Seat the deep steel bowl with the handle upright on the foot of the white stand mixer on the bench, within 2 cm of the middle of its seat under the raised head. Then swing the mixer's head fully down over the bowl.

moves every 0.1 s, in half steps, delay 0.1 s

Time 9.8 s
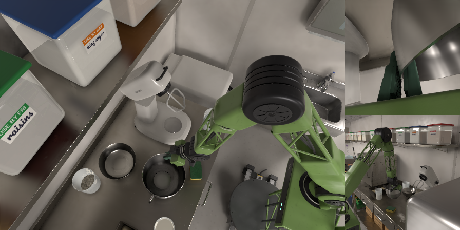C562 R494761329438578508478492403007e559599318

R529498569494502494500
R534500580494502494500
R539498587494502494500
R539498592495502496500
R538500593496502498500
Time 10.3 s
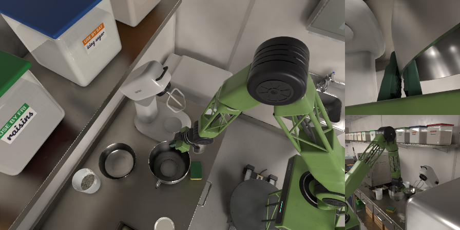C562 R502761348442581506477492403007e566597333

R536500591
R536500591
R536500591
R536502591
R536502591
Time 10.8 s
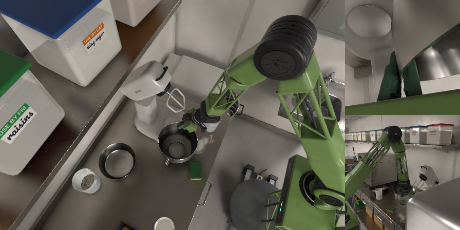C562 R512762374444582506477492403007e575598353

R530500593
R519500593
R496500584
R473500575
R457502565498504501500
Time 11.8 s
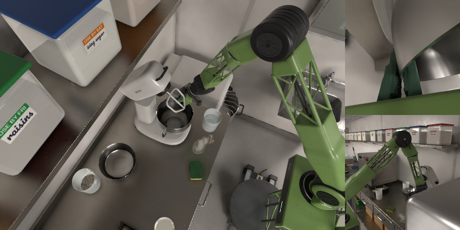C562 R507765413444582508475492403007e579608375

R499510498
hold
hold
R499506498500500500540
hold
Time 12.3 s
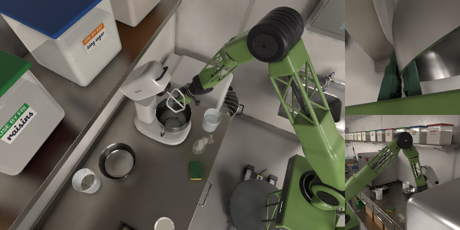C562 R507767414444582508475492403006e578610377

R498504497
hold
hold
hold
hold
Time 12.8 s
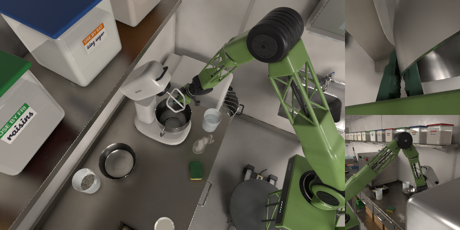C562 R506767414444582508475493403014e578610376

hold
hold
hold
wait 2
R514478500
R529452497502498499500
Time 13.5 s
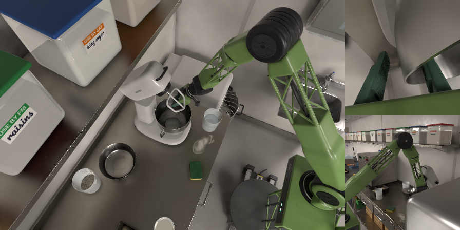C562 R506768414444582508475492403047e578610377

R546428489506496498500
R551422483512492499500
R556424468519484499500
R556428458526480499500
R553430450529478497500
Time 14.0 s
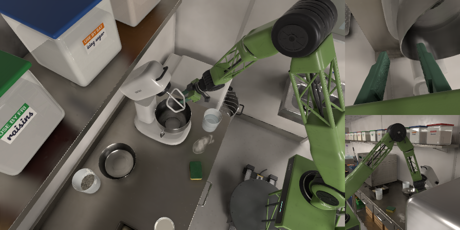C562 R518750410443582511482501402047e591594368

R553432450529478497500
R551432454529478497500
R543432457531478499500
R531432460531478499500
R519432468529478497500
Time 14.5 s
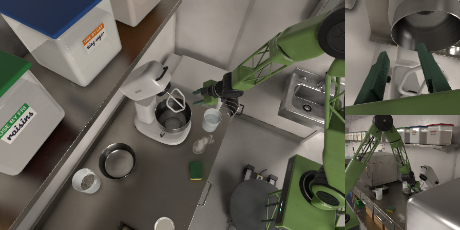C562 R532731397441578522503529404047e607577349

R505430475529478497500
R491430482529478497500
R475430488529478497500
R461428495529478500500
R452428500529478500500
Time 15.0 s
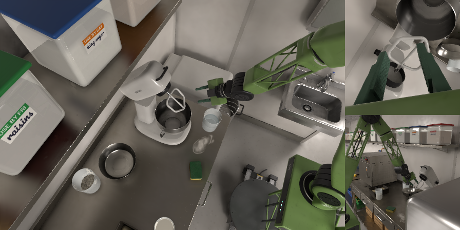C562 R532711390437572531523554419047e619567334

R446428502531478499500
R445428503531478499500
R445428503531478499500
R445426503529478500500
R443428502529478500500
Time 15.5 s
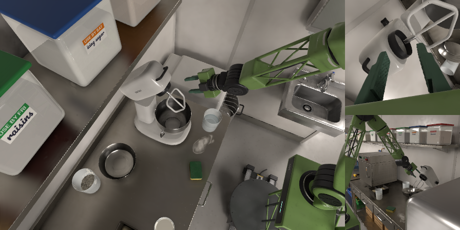C562 R518691391431563536538574444047e624564325

R446430502529480500500
R452432503527480501500
R461446502522484500500
R471464500516490499500
R483482499509494499500
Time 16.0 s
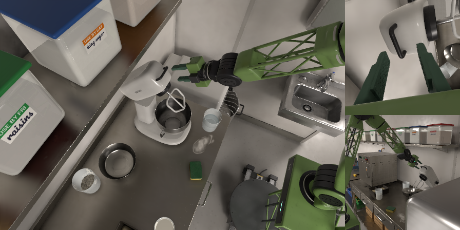C562 R504673391425555537547584472047e625562321

R496494501503498501500
hold
hold
hold
hold
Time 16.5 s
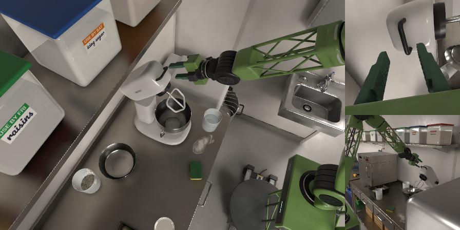C562 R502671391424553537548585477047e625562321

R501502502
hold
hold
hold
R481514511
R460530519500500500497
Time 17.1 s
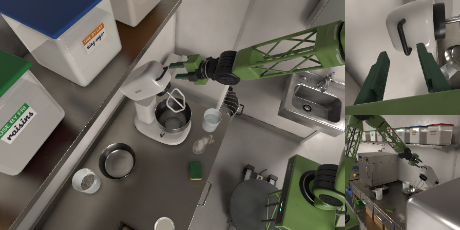C562 R502671392424553537548585477047e625562321

R449538524
R455534523500500500496
R461526521
R464524519
R479514509
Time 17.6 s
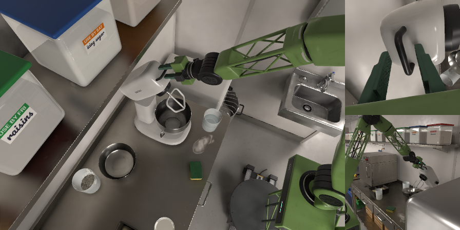C562 R490680398424554537548584476040e612568329

hold
R492506503501500502460
hold
hold
hold
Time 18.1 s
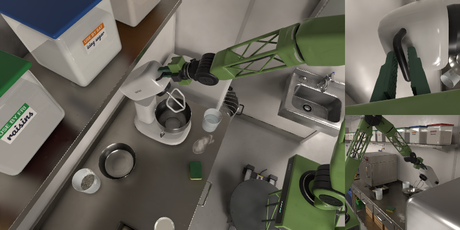C562 R488681399424553537548585477013e609570330

hold
hold
hold
hold
R521510491
R541524482
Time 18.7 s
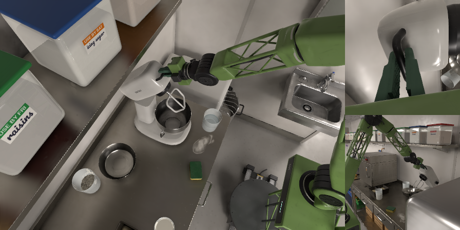C562 R488682398424553537548585477011e609570330

R557540474499500498500
R564552470
R565560468498500497500
R562566471
R556570472
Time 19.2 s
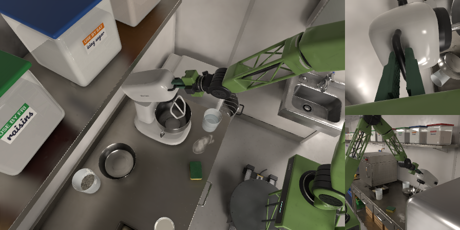C562 R504694391424553537548585477011e612569330

R552574473496500498500
R547580476
R542584477496500498500
R536586481
R529584483
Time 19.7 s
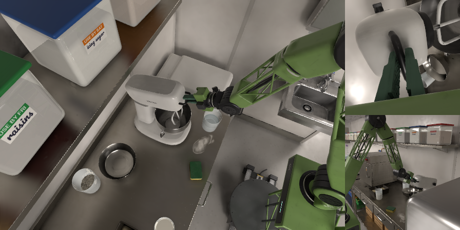C562 R517715385425554537549584478011e605573335

R522574486494502499500
R514560488
R509548492494500499500
R506540494
R504534495
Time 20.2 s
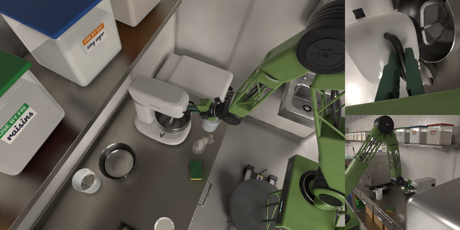C562 R522731383425555537551583477011e592583344

R503530493
R501520494
hold
hold
R501518494494502499522
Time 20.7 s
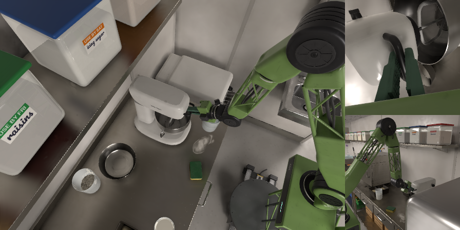C562 R522734382425555537550584478011e588586347

hold
hold
hold
hold
R491502504
R500492500497500495500
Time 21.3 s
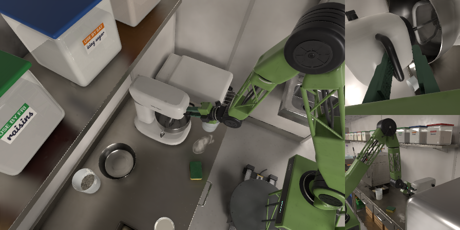C562 R524736381425556537550583476032e587587347

R514476493494500487500
R531454485491500482510
R542438480489500481500
R542428480491500479519
R537420483492500481500
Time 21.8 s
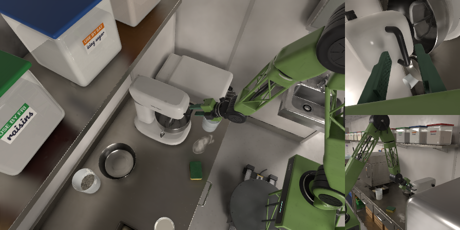C562 R529727378432566533559575471042e602575338

R529420486493500486511
R521436491495500489500
R512458497
R506482498498500497500
hold
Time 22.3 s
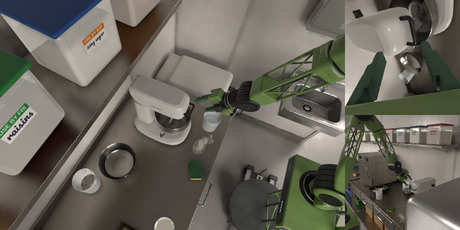C562 R537709375441575529568566467061e625563323

hold
hold
hold
hold
R499500498
hold
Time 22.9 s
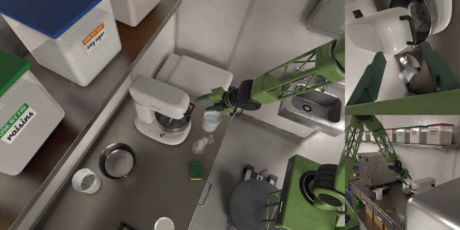C562 R537708375441576529568565467061e625563323

R499500498
hold
hold
hold
hold
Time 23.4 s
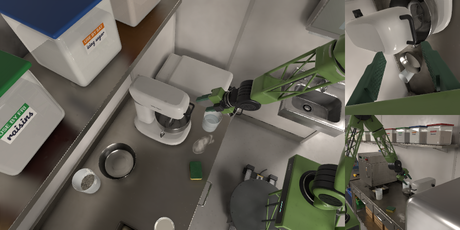C562 R537708375441576529568565467061e625563323

hold
hold
hold
hold
hold
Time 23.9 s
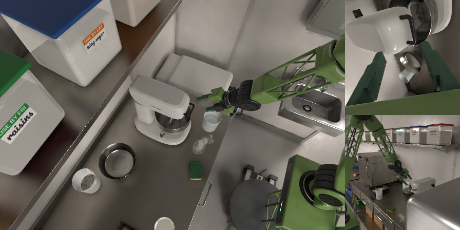C562 R537708375441576529568565467061e625563323

done
